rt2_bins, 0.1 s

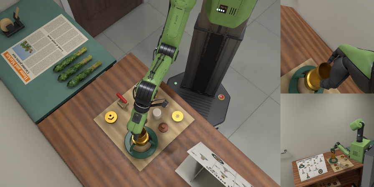R 609 -192 187, 0 0 -100, 99 -12 0, 34, tips 13 14 124, 15 79 125, 6 46 63, -10 43 56. Camera 912 -23 1271, -39 -19 -90, -36 93 -4

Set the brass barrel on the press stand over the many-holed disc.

0 129 128 127 128 128 128 205 128 128 128 128 128 128 128 128 128 128 128 128
